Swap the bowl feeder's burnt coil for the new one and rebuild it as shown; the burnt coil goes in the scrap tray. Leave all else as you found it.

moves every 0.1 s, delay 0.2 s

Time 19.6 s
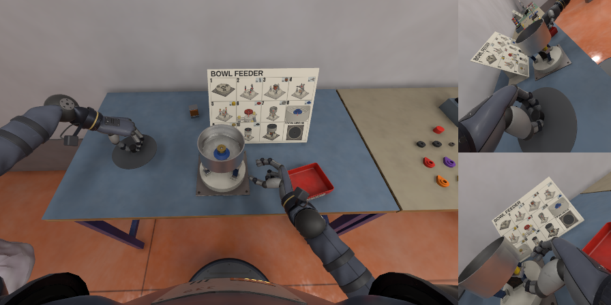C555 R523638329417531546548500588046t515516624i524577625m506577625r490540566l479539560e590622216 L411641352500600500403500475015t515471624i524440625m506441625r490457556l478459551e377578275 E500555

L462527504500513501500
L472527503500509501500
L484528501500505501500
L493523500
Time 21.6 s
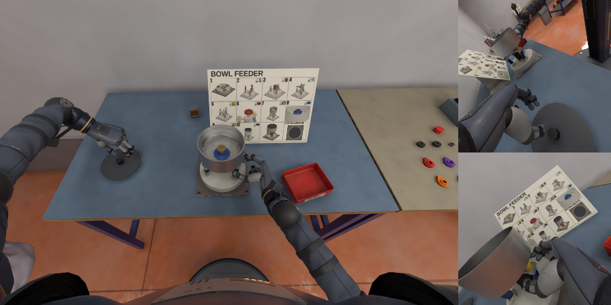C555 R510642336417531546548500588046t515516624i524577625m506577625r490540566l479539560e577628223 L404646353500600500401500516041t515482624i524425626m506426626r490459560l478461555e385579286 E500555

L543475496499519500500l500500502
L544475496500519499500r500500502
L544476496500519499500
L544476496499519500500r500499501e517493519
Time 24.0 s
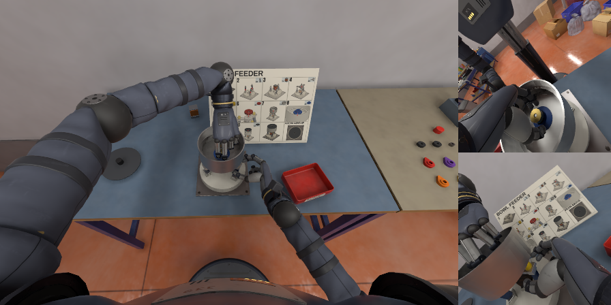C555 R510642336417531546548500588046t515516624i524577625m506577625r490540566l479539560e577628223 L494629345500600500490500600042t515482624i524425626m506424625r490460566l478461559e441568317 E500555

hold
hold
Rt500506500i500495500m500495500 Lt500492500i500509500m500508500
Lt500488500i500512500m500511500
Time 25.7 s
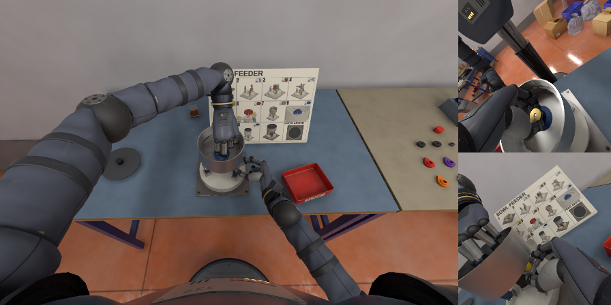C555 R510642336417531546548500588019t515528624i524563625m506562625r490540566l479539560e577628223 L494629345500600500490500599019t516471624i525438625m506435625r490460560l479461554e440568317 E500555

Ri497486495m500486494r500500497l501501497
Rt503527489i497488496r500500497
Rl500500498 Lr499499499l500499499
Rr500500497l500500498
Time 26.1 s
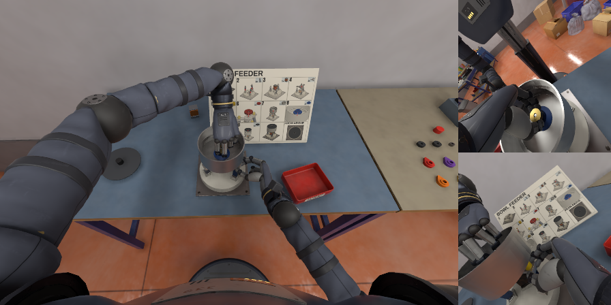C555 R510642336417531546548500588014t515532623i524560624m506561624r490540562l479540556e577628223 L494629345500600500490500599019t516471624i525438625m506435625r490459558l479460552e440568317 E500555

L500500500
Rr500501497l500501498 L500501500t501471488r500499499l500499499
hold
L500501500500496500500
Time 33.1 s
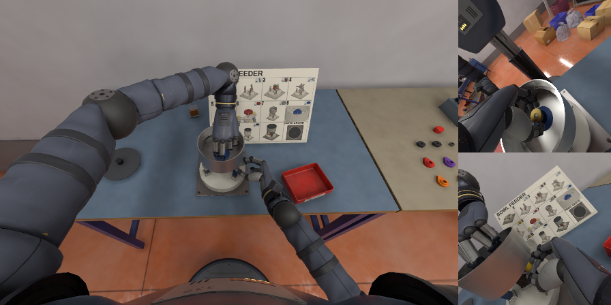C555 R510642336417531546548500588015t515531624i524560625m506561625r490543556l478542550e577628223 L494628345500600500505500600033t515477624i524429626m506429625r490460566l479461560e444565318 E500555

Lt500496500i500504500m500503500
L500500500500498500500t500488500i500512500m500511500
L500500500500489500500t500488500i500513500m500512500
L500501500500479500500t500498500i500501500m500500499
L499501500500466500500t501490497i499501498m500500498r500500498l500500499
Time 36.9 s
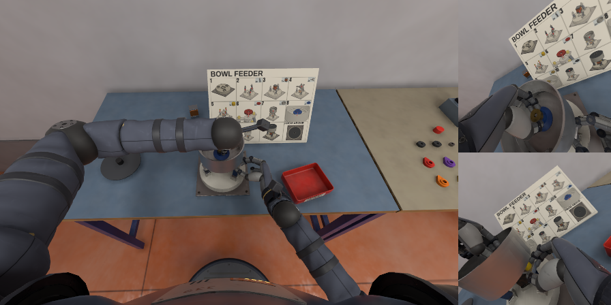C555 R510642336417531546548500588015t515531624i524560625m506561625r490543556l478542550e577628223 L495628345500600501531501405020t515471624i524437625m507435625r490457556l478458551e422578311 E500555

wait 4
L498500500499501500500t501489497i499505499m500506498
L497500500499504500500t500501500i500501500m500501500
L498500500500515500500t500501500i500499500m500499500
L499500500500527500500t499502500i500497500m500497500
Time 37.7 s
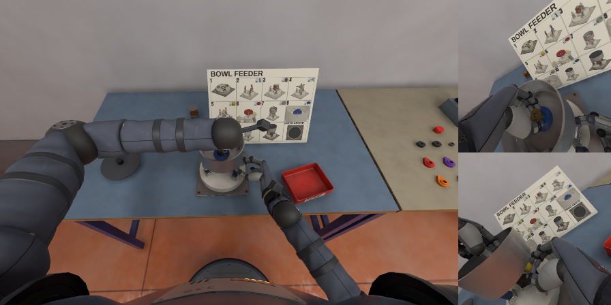C555 R510642336416531546548500588015t515531624i524560625m506561625r490543556l478542550e577628223 L494628345500600500530500404021t516472624i524437626m507435625r490457556l478458551e421578310 E500555

L499501500500539500500t499502500i500496500m500495500e467485492
L499500500500547500500t499504500i500494500m500495500r500501502l500501501
L499499500500550500500t499503500i499495500m500497500r500503503l501502505
L500499499500549500500i499497500r500501505l500501504
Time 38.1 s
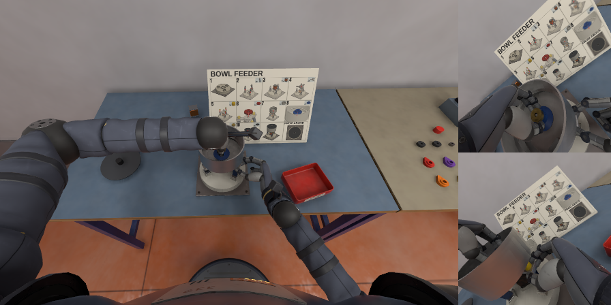C555 R510642336417531546548500588015t515531624i524560625m506561625r490543556l478542550e578628223 L494628345499600500485500401028t516475624i525433626m507431625r490457556l478458551e408572307 E500555

L500500500500544499500r500501503l501502504e483474496
L500500500499539499500r500499505l500501505
L500499501499536499500r500501505
L500499501500535499500r500501505
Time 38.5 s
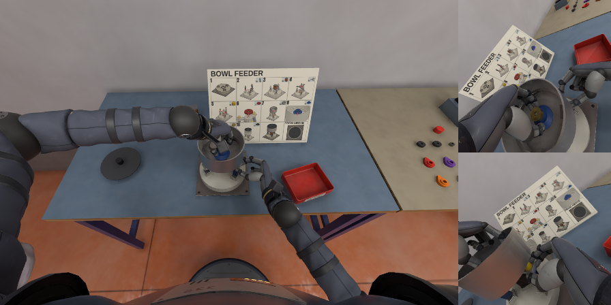C555 R510642336417531546548500588015t515531624i524560625m506561625r490543556l478542550e578628223 L494629345499600500425499433033t515478624i524429626m507429625r490459561l479461556e401563305 E500555

L500499501500534499500r500500502
L500500501500533499500r500500501e509503505
L501500500500535499500
L501499500500537499500
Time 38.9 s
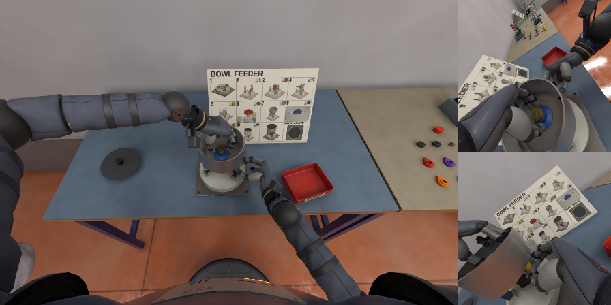C555 R510642336417531546548500588015t515531624i524560625m506561625r490543556l478542550e577628223 L494628345499600500402499479034t515478624i524429626m507429625r490460566l478461559e403561307 E500555

L501500500500540500500e525510511
L500500500500545500500
L501500501500548500500
L501500500500550500500e547502515
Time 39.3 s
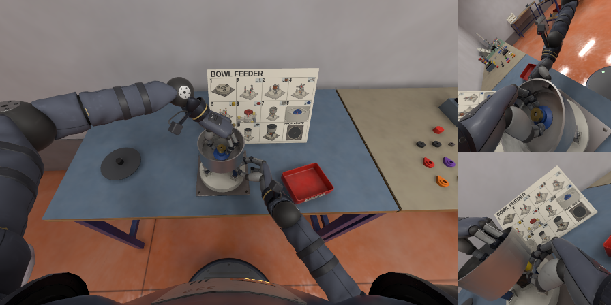C555 R510642336417531546548500588015t515531624i524560625m506561625r490543556l478542550e578628223 L494628345500600500410500544034t515478624i524429626m507429625r490460566l478461559e413565311 E500555

L500500500500550501500
L500500500500550501500e550495510
L500501500500546501500
L499500501501539501500
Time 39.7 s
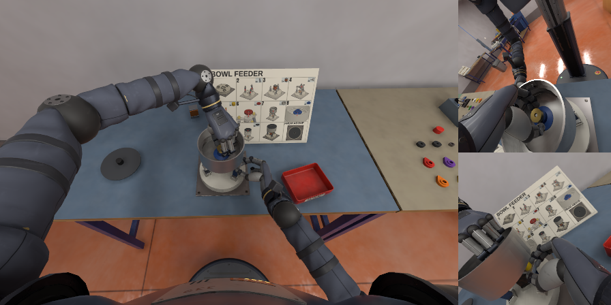C555 R510642336417531546548500588015t515531624i524560625m506561625r490543556l478542550e577628223 L494628345501600500456501590034t515478624i524429626m507429625r490460566l478461559e433566317 E500555

L499500501501527501500
L499500501501512501500
hold
hold
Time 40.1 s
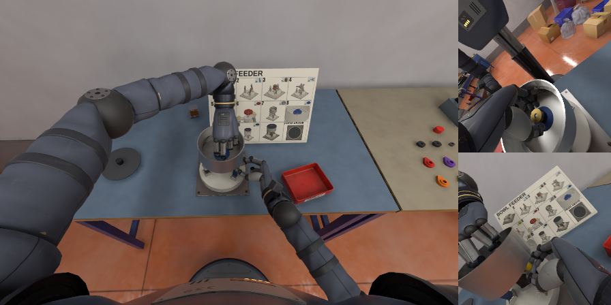C555 R510642336416531546548500588015t515531624i524560625m506561625r490543556l478542550e577628223 L494628345501600500504500600034t515478624i524429626m507429625r490460566l478461559e444565318 E500555

hold
Lt500491500i500509500m500509500
L500500500500498500500t500488500i500513500m500512500e501497502
L500500500500490500500t500488500i500512500m500512500
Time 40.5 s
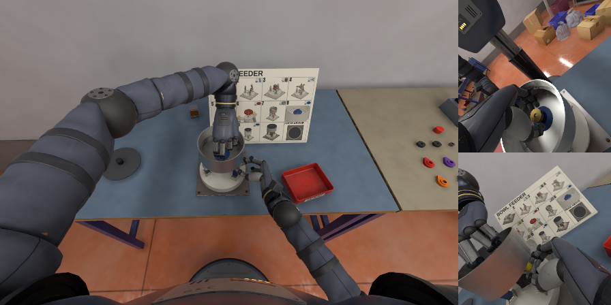C555 R510642336417531546548500588015t515531624i524560625m506561625r490543556l478542550e577628223 L494628345500600500504500600031t515476625i524431626m507431625r490460566l478461559e444565318 E500555

L499501500500479500500t500495498i499501498m499501498
L499501500500466500500t502486495i498504497m499504496r500500498l501499498
L499501501500455500500t504478492i498507496m499508495r500500497e457503494
L499500500500450500500t504477492i499509497m500509496l501499497
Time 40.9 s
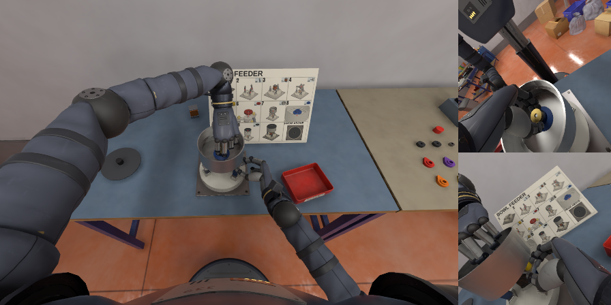C555 R510642336416531546548500588015t515531624i524560625m506561625r490543556l478542550e577628223 L494628345500600500474500597023t514473625i524436625m506435625r490460565l478461559e436566317 E500555

L500500500500449500500t504478493i499512497m500511496r500500497
L500500500500449499500r500500497l500500498e452500485
L499500500500450499500l500500498
L499500500500452499500r500500497l500500498
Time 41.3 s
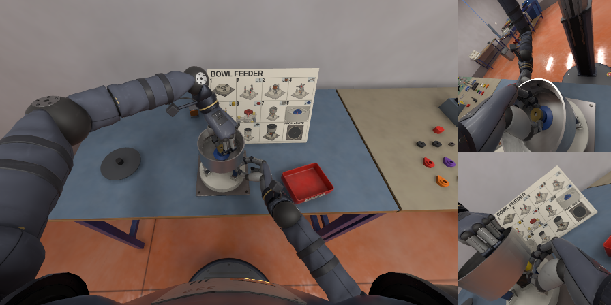C555 R510642336417531546548500588015t515531624i524560625m506561625r490543556l478542550e578628223 L494628345499600500415499552021t514471624i525436625m507435625r490460562l479460556e416566312 E500555

L500500500501455499500e471481489
L499500500501460500500t504478493i497512496r500499497l500499498e482471495
L499500500500466500500
L500500500500469500500e492485497
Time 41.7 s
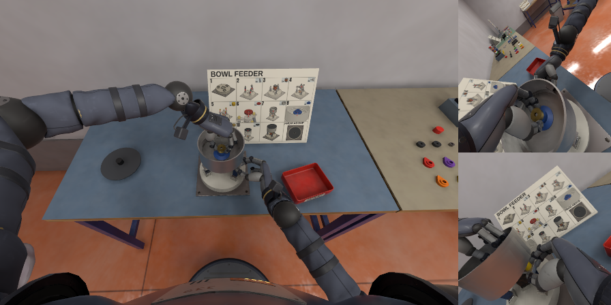C555 R510642336416531546548500588015t515531624i524560625m506561625r490543556l478542550e577628223 L494628345499600500402499482021t514471624i524436626m507435625r490459558l478459553e404558308 E500555

L499500499500469500500r500499498l500499498e494502496
L499500499500468500500
L500500500500467500500
L500500500500465500500r499498499
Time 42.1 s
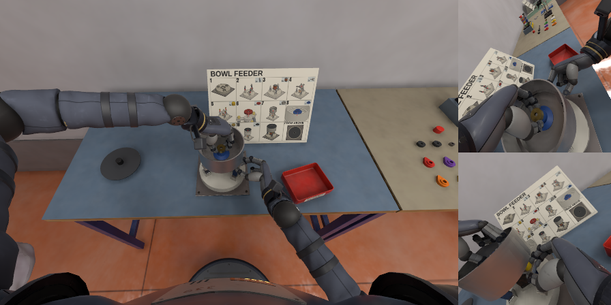C555 R510642336416531546548500588015t515531624i524560625m506561625r490543556l478542550e577628223 L494628344500600500417499445021t515471624i524435625m507435625r490458556l478458551e401557306 E500555

L500500500500458500500
L500500501500451500500e523520509
L500500501500449501500
L500500500500451501500
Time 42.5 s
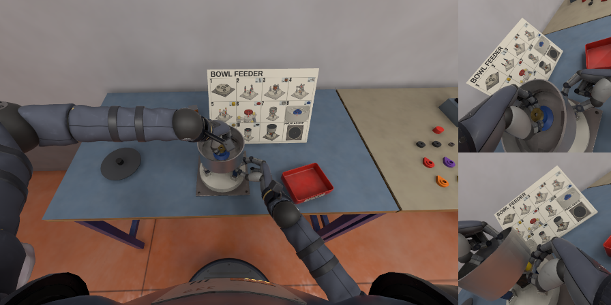C555 R510642336417531546548500588015t515531624i524560625m506561625r490543556l478542550e577628223 L494628345501600499464500407021t515471624i524435625m507436625r490457556l478458551e406565308 E500555

L500500500500457501500e536515511
Rt501512496i499496499m500492496 L500500500500467501500
L500500500500483501500
hold
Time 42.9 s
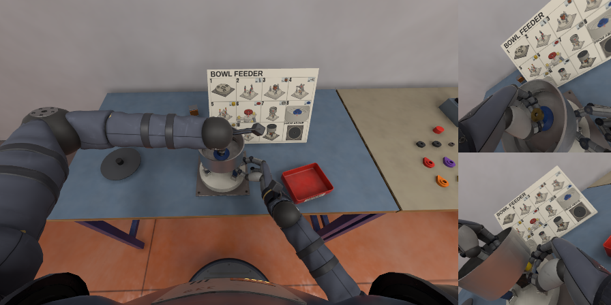C555 R510642336417531546548500588015t515531624i524560625m506561625r490543556l478542550e577628223 L494628345501600500528500404021t515472624i524435625m507436625r490457556l478458551e419572312 E500555

hold
L499500501t502485496i499508498m499506498
L499500501500502501500t500497499i500502499m500501499
L500500501500514501500t500501500i500499500m500499500
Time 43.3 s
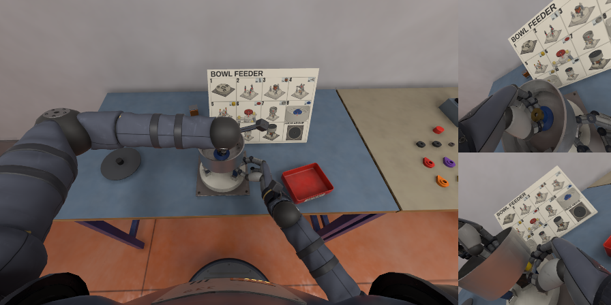C555 R510642336417531546548500588015t515531624i524560625m506561625r490543556l478542550e577628223 L494628345500600500529500404021t515472624i524435625m506436625r490457556l478458551e421572313 E500555

L500500500500527500500t500502500i500497500m501497500e477489495
L499500500499539500500t500502500i500496500m500496500
L499501500499546500500t500504500i500495500m500495500r500501501l500500501e463483488
L500501499500549499500m500496500r500502504l500502504
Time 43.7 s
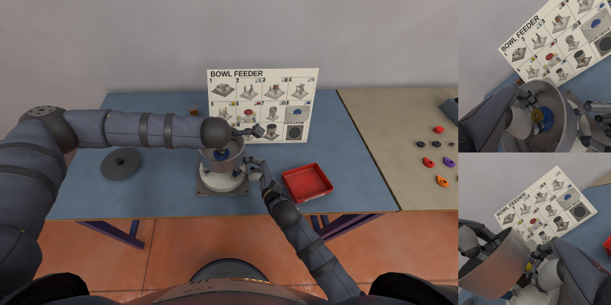C555 R510642336417531546548500588015t515531624i524560625m506561625r490543556l478542550e577628223 L494628345499600500493500400027t515475624i524433625m507433625r490457556l478458551e412568311 E500555

L500500499500549499500t500502500r500501503l500501503
L500499499500543499500r500502506l501502505e486474496
L500499500500537499500r500501504l500500503
L500500501499534499500r500500504
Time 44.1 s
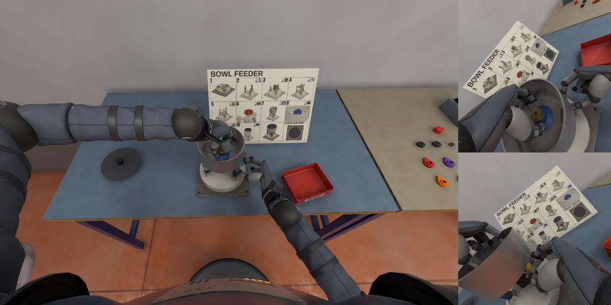C555 R510642336417531546548500588015t515531624i524560625m506561625r490543556l478542550e578628223 L494628344499600500426500433033t515478624i524429625m507429625r490459561l478460555e402559307 E500555

L500500501499531499500r500499503l500500502
L500499501500529500500r500500502
L500499500500529500500r500500502e506505503
L500500500500532499500r500501501l501500501
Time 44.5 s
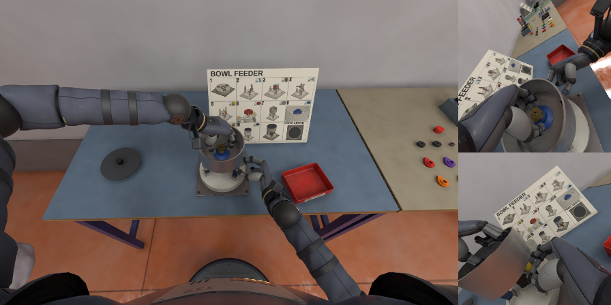C555 R510642336417531546548500588015t515531624i524560625m506561625r490543556l478542550e577628223 L494628345499600500405499468034t515478624i524429625m507429625r490459564l478460558e403553308 E500555

L500500500500537499500r500501501
L500501500500541500500e521518509
L501500500500544500500r500500501l500501501
L501500500500548500500
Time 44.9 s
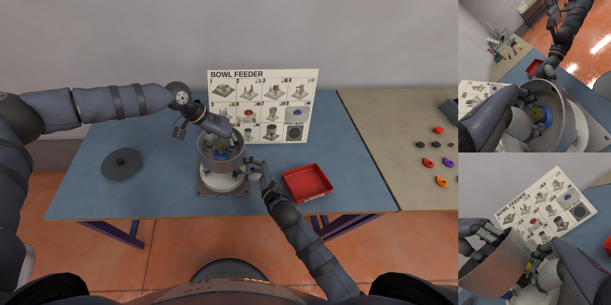C555 R510643336417531546548500588015t515531624i524560625m506561625r490543556l478542550e578628223 L494629345500600500402500521034t515478624i524429625m507429625r490460566l479460559e408561310 E500555

L501500500500550500500e546505516
L500500500500550501500
L500500500500550501500
L500500500500548501500e550496509
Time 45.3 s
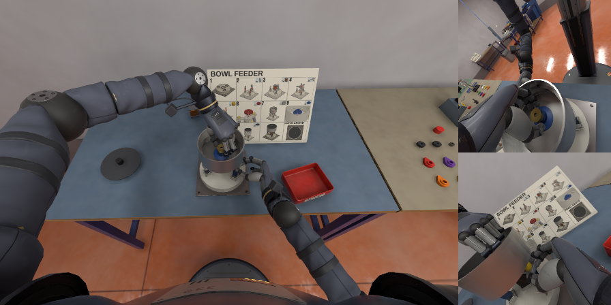C555 R510642336417531546548500588015t515531624i524560625m506561625r490543556l478542550e577628223 L494628345501600500449500586034t515478624i524429625m507429625r490460566l478461560e426564316 E500555

L500500501501542501500
L499500501501533501500l501500500
L499501500501518501500
L499500501
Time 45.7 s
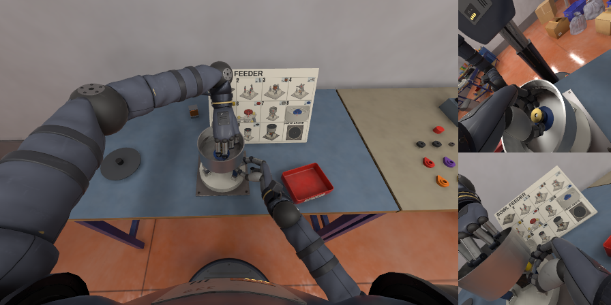C555 R510642336417531546548500588015t515531624i524560625m506561625r490543556l478542550e577628223 L494628345501600499500501600034t515478624i524429625m507429625r490460566l478461560e442563318 E500555

L499500501500501501500
L500500500500500501500
Lt500495500i500505500m500504500
Lt500488500i500512500m500511500
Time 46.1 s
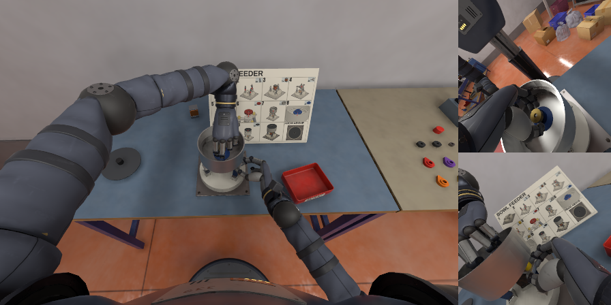C555 R510642336417531546548500588015t515531624i524560625m506561625r490543556l478542550e577628223 L494628345500600500505500600033t515478624i524429625m507429625r490460566l479461560e444562318 E500555

L499500501500497500500t500488500i500512500m500511500
L499500501500489500500t500499500i500501500m500499500
L500501500500478500500t501491496i499501498m499502497r500500498l500500499e482501499
L500501500500464500500t503482494i498505497m499507496r500500497l500500497
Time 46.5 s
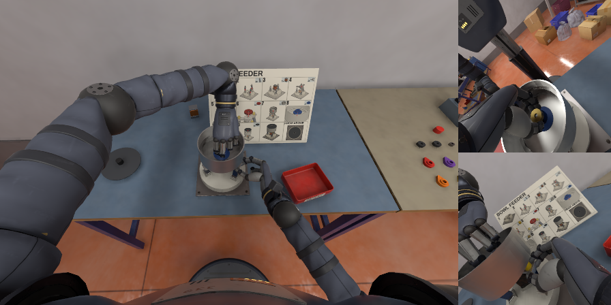C555 R510642336417531546548500588015t515531624i524560625m506561625r490543556l478542550e577628223 L494628345500600500497500600023t514473626i525436626m507434626r490460566l479461560e443563318 E500555

L499501500500454500500t503482494i498507497m499509496l501500497e455502494
L499500500500450499500t502487496i499506498m500507497r500500497
L499499500500450499500t502485496i499508498m500509497r500500497l501499497e450500488
L500499500500450500500t502483495i499509498m500510497
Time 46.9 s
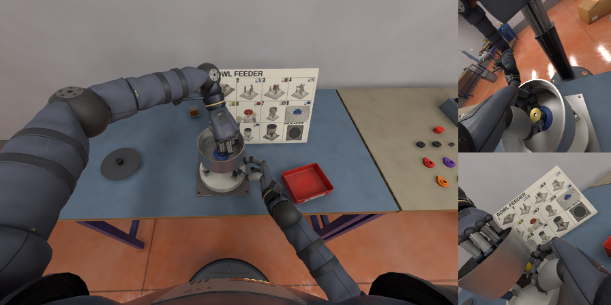C555 R510642336417531546548500588015t515531624i524560625m506561625r490543556l478542550e578628223 L494628345500600500431500573021t515471624i524435625m506434624r490460563l479461556e426564316 E500555

L500500500501450500500t502480494i498510498m499511497r500500497e457491485
L500500500501454499500t502479493i498510497m499511496r500500497l500500498
L499500501501459499500l500500498e476478491
L499500501500464500500r500499497l500500498
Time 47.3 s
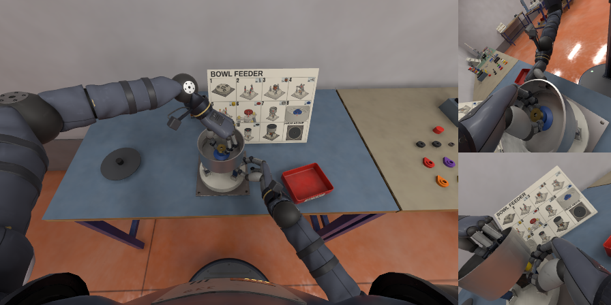C555 R510642336417531546548500588015t515531624i524560625m506561625r490543556l478542550e577628223 L494628345499600500402499518021t515471624i524436625m506434625r490460560l479460554e408560310 E500555

L500500501500469500500e494470499
L500500501500472500500
L499500500500474500500r500499499l500499499e500486500
Re500499499 L499500500500473500500e493510496
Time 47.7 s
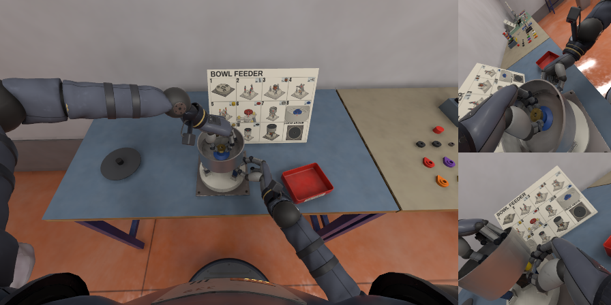C555 R510642336417531546548500588015t515531624i524560625m506561625r490543556l478542550e577628223 L494628345500600500405500470020t515471624i524436625m505434625r490459557l479460552e404548309 E500555

L500500500500470500500e491530494
L499500501500467500500r499499499l500499499e495540494
L499500501500462500500
L499500501500455500500
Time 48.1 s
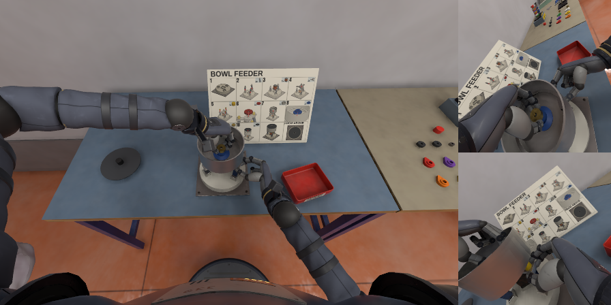C555 R510642336417531546548500588015t515531624i524560625m506561625r490543556l478542550e577628223 L494628344500600499432500427020t515470624i524436625m505434625r490458556l478459551e402558307 E500555

L500500501500451500500
L500500501500449501500
L499500501500453501500e538514513
L499500501501460501500e535505512
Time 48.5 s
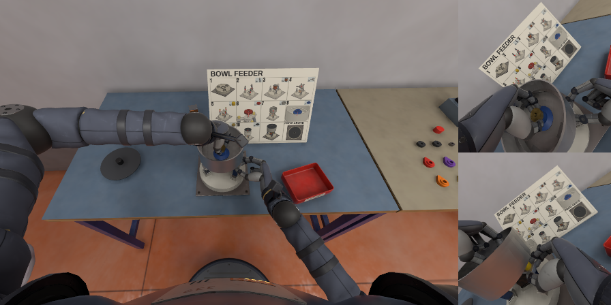C555 R510642336417531546548500588015t515531624i524560625m506561625r490543556l478542550e577628223 L494628345501600499488499401020t515471624i524436625m505435625r490458556l478458550e411568310 E500555

L499500500500472501500
L499500500500487501500
Lt501480493m501510496r500499500
hold
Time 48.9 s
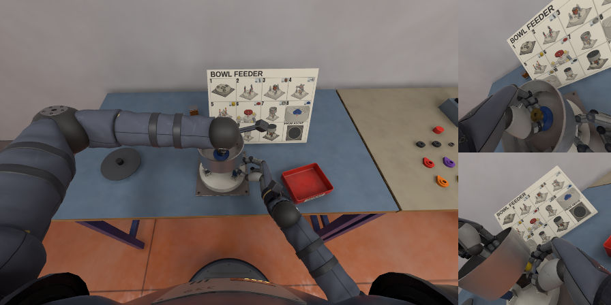C555 R510643336416531546548500588015t515531624i524560625m506561625r490543556l478542550e577628223 L494628345500600500530500405020t515471624i524436625m505435624r490458556l478458550e421571313 E500555

hold
Lt500489497i499505498m500505498
L499500500500504500500t500499500i499500500m499500500r500501500
L499500500500515500500t500501500i500498500m499499500e486492498
L499500501499528500500t500502500i500497500m499497500
